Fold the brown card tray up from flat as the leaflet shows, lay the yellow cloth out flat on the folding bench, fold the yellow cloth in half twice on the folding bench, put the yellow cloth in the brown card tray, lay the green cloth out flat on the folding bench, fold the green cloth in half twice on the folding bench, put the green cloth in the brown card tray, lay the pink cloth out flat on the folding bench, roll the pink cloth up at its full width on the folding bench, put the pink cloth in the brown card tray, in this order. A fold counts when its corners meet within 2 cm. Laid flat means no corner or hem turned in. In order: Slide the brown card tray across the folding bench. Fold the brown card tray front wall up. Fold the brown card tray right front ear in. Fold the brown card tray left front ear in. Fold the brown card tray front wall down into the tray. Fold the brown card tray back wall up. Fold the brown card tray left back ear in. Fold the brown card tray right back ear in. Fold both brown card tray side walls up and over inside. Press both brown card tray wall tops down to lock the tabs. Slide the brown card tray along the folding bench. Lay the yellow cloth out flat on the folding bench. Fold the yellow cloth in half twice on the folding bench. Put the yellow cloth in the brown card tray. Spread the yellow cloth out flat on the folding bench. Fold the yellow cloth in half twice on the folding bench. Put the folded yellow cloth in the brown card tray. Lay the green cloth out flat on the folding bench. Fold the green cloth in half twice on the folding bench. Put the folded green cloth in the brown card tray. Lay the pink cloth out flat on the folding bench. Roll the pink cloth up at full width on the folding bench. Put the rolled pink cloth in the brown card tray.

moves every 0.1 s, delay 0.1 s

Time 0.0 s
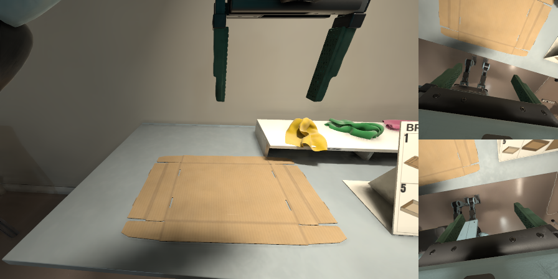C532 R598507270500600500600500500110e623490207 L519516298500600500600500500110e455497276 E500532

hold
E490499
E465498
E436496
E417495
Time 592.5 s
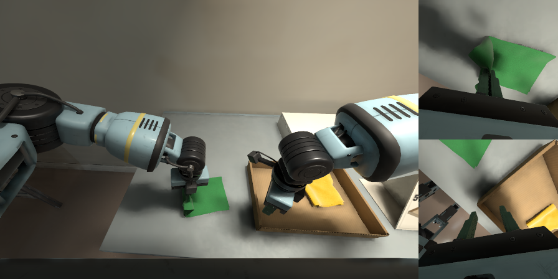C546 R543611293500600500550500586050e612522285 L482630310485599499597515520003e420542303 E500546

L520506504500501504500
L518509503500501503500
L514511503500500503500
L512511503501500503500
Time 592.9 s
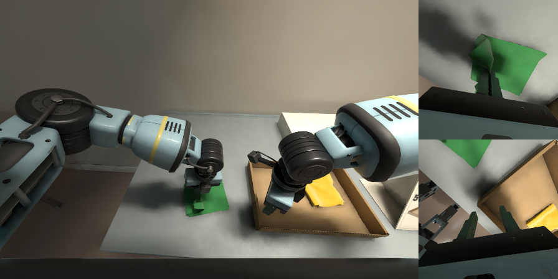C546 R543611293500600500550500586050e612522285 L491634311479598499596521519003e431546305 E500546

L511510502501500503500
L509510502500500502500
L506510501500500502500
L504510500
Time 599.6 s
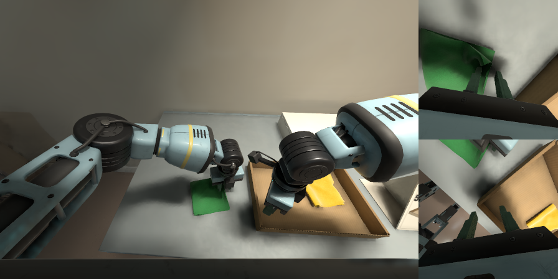C546 R544610293500600500550500586050e612522284 L516643320500600500598500518031e447558304 E500546

L501502502
L501502501500500500497
L501503501
L501503501
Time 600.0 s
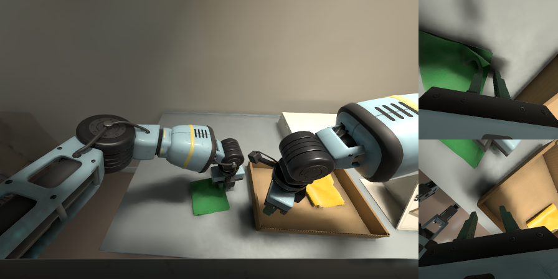C546 R544610293500600500550500586050e612522284 L516644321500600499598501518024e447559303 E500546

hold
L500501500
hold
hold
L499496500
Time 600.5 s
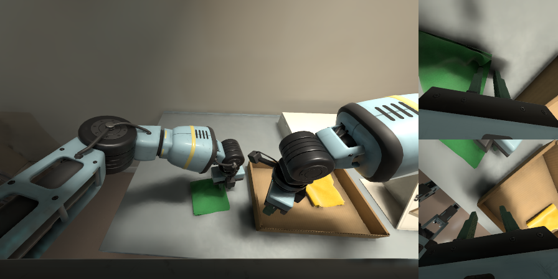C546 R544610293500600500550500586050e612522284 L516645321499600499598501518024e448559303 E500546

L498491499500500500503
L497489499
L495489498500500500488e494488502
L485491493
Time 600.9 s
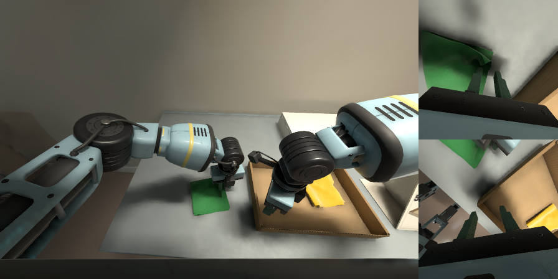C546 R543610293500600500550500586050e612522284 L516642321500600500598501518027e446557304 E500546

L474493486500500500485
L469494484
L469494484500500500493
L469494485
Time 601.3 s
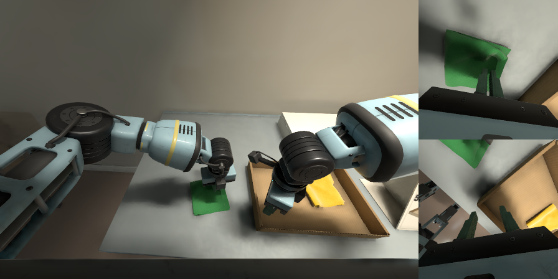C546 R544610293500600500550500586050e612522284 L506638316500600500598500519007e436552305 E500546

L470494484
L476496486
L482500487
L484503489
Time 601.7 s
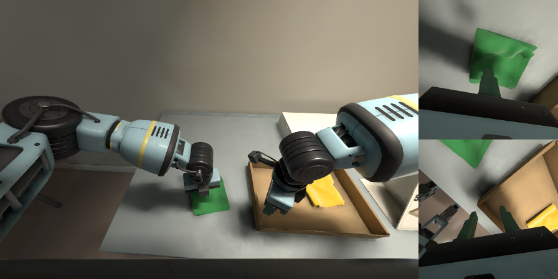C546 R544610293500600500550500586050e613522284 L493636309500600500598500519000e424548304 E500546

L484503491
L484502491
L486503491
L494506494
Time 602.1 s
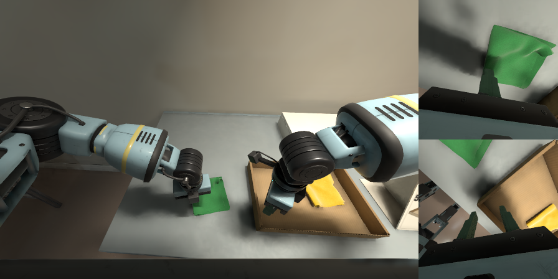C546 R544610293500600500550500586050e612522284 L486637304500600500598500519000e417548302 E500546

L501508498
L505508500
L505508501
L505507501
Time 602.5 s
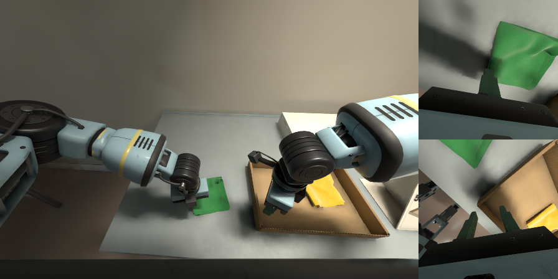C546 R543610293500600500550500586050e612522284 L485640303500600500598500519000e417550302 E500546

L506505502
L507504501
L506504500e508500501
L505504501
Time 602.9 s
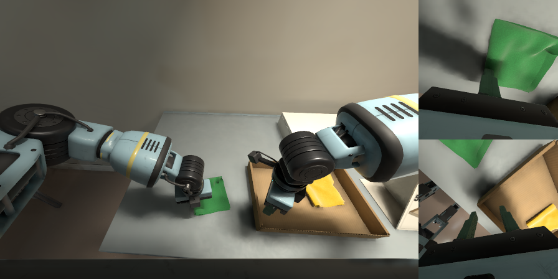C546 R544610293500600500550500586050e612522284 L488642304499600500598501519000e419552303 E500546

L504503501
L503504500
L503503502
hold
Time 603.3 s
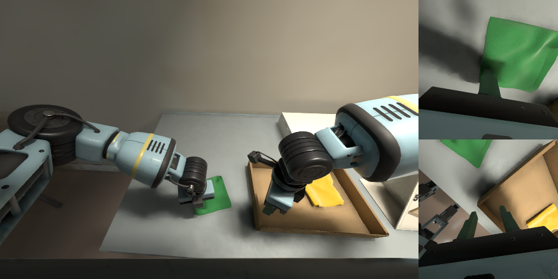C546 R544611293500600500550500586050e612522285 L490644304500600500598501519000e422553303 E500546

hold
hold
R495504504500495500493 L500495499
R491507508500490500485 L499491499
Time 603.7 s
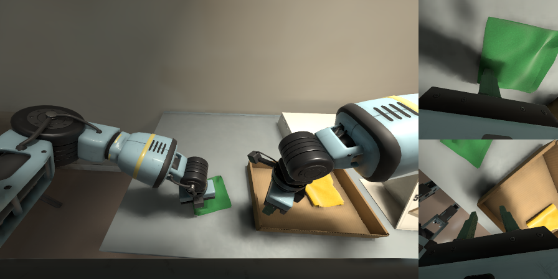C546 R543611293500600500549500587050e612522285 L490645304500600500598500519000e422553304 E500546

R490508509500489500500 L498490500
R490510509500489500490 L497491499
R488515511500487500500 L494494498499499498500
R485520513500485500492 L491497497499499496500
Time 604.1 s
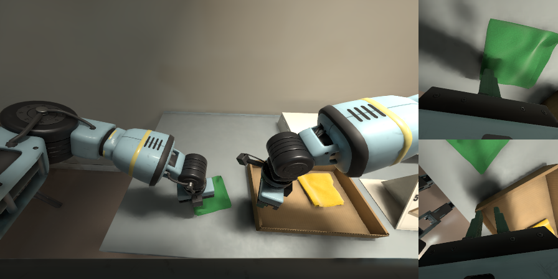C546 R539615297500600500533500594026e607524289 L489640304500600500598500519000e421551303 E500546

R483522515500484500500 L489500497500499495500
R483522515501484500491 L488500497500499496500
R485522515501484500500e479512513 L489500497500499496500
R486522516500485500492e480512511 L489499497500499495500
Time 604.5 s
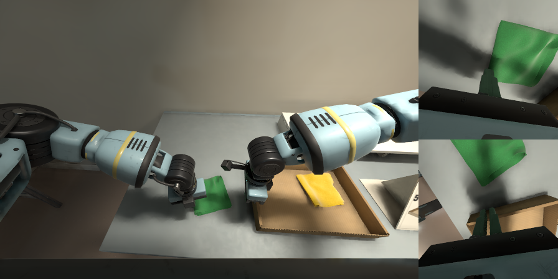C546 R531625303500600500509500600008e599530295 L484640302507600499598494520000e413551301 E500546

R484523516500485501500e480516511 L488499497500499495500
R483522515501485501500 L489500498500499496500
R490521508500490500500 L494505497
R496515504501494500500 L499505500
